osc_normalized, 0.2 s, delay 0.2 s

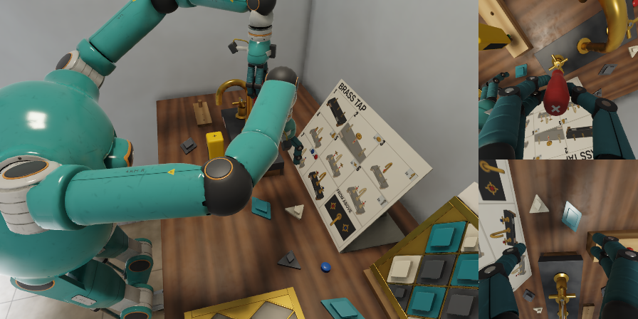R 557 -78 151, 0 0 -100, -100 -1 0, 104, tips 0 -61 146, 12 60 147, -12 60 147. L 554 90 280, 0 0 -100, 54 84 0, 17, tips 0 18 145, 12 -19 146, -12 -15 146. Base. Camera 342 -656 692, 15 74 -65, 98 -21 -2

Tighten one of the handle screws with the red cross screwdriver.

[0.000, 0.000, 0.000, 0.000, 0.000, 0.000, -0.64, 0.000, 0.000, 0.000, 0.000, 0.000, 0.000, 0.000, 0.000, 0.000, -0.001, 0.000, -0.012, 0.000, 0.000, 0.000, 0.96, 0.000, 0.000, 0.000, 0.000, 0.000, 0.000, 0.000, 0.000, 0.000, 0.000, 0.000, 0.000]
